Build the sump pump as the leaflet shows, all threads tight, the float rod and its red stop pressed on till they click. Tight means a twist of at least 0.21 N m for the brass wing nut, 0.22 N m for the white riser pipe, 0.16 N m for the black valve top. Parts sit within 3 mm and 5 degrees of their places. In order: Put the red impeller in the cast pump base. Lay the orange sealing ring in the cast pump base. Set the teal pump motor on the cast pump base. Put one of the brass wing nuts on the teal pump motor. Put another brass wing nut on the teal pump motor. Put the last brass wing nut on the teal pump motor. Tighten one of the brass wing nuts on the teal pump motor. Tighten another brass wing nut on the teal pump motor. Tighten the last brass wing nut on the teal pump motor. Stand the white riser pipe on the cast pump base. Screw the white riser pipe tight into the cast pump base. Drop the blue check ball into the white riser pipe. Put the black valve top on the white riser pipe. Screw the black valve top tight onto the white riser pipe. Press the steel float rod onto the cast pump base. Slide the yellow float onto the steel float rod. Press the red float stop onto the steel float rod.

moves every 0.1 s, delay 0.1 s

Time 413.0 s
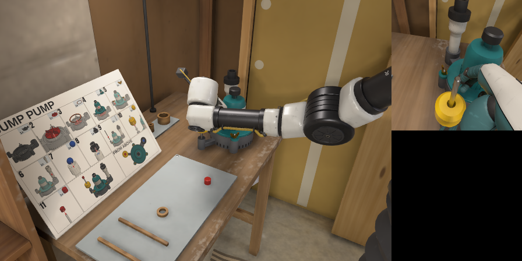C531 R509622469470589533572498569067t515506625i524588625m506588626r490541564l478540557e571574389

R510471489
R510471488r500499501l500499501
R506480484
R503491481499501499500
R501498480
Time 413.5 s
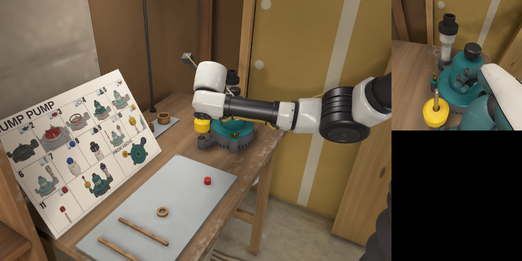C531 R513611463470589533572499569067t515506625i524588625m506588626r490540566l478539559e580576392

R501498482
R501499488
hold
hold
hold
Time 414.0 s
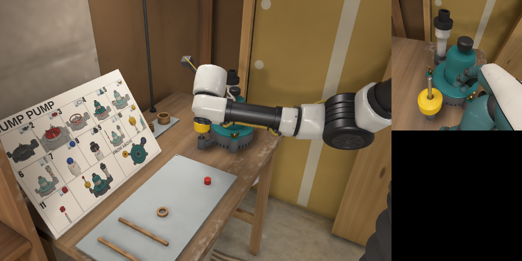C531 R513611457471590533573498568067t515506625i524588625m506588626r490540566l478539559e581578389

hold
hold
hold
R499497498
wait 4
Rt500498500i499503500m500495498
Rt500493500i497509500m499478490
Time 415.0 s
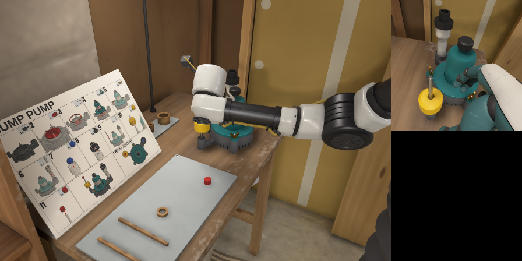C531 R513611457471590533573499568067t515506625i524588625m506587626r490540566l478539559e580578389

Rt500486500i494514500m499464472
Rt500485498i493514498m500465460
Rt500490498m501481463
hold
hold
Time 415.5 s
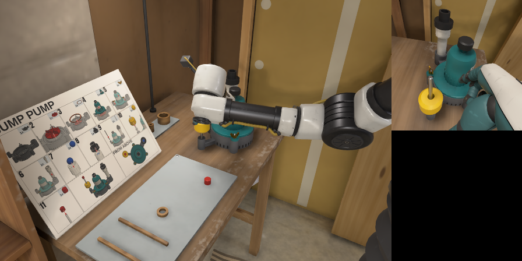C531 R513611457471590533573499568070t515489623i516604624m506544579r490540566l478539559e580578389

Rm500500497
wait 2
R501504488499499499500t500507501i499495501
R501510476t500513501i499489501
R501517463498500498500t500515501i500488501
R501520457497500498500t500512500i500492499
